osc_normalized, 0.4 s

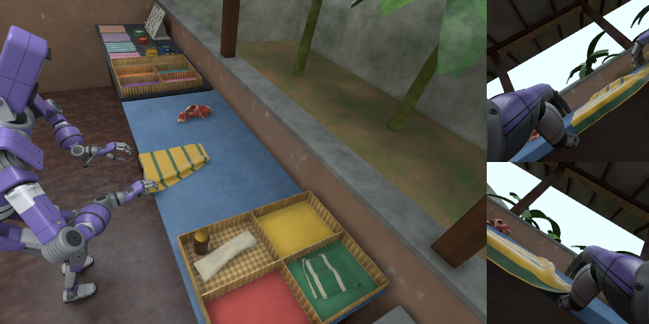R 508 -135 10, 78 13 -62, 61 10 79, 41, tips 15 19 124, 21 75 126, 4 76 125, -13 76 121. L 438 156 12, 78 -14 -62, -61 11 -79, 45, tips 15 -17 125, 21 -77 126, 4 -77 125, -13 -77 122. Base. Camera 406 -1084 1025, 41 63 -66, 89 -45 11

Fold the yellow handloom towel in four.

[-0.007, 0.000, 0.001, 0.000, 0.000, 0.000, 0.30, 0.001, 0.016, 0.000, 0.000, -0.020, 0.000, 0.000, -0.015, 0.000, 0.000, -0.018, 0.000, 0.000, 0.000, 0.000, 0.000, 0.000, 0.000, 0.08, 0.000, 0.000, 0.000, 0.000, 0.000, 0.000, 0.000, 0.000, 0.000, 0.000, 0.000, 0.000, 0.000, 0.000, 0.000]
